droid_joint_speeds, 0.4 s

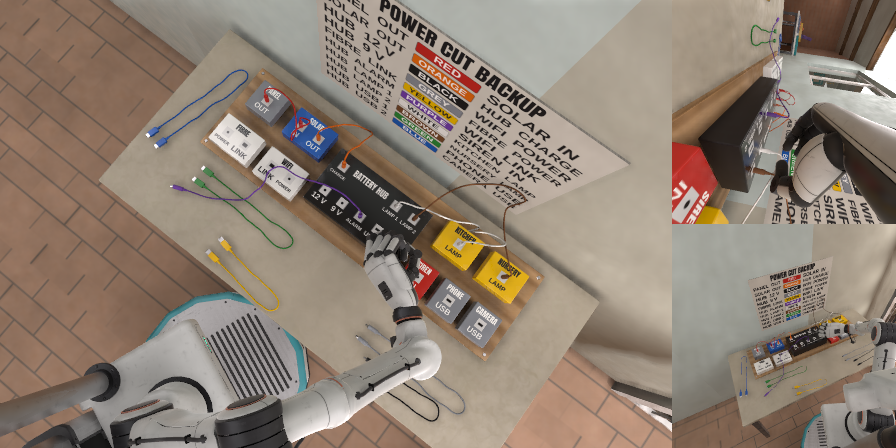R joints 15 41 96 -71 -88 4, 736 85 140, 76 46 -46, -44 89 15, 8, tips 25 45 154, 25 88 157, 9 62 105, -14 57 94, -30 55 85. Torso joints 487. Base. Camera 529 49 1277, 7 13 -99, 86 -51 0

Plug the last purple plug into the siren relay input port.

[-0.09, -0.49, 0.67, 0.26, 0.27, 0.16, 0.94, 0.000, 0.000, 0.000, 0.000, 0.000, 0.000, 0.000, 0.000, 0.000, 0.000, 0.000, 0.000, 0.000, 0.000, 0.000, 0.000, 0.000, 0.000, 0.000]
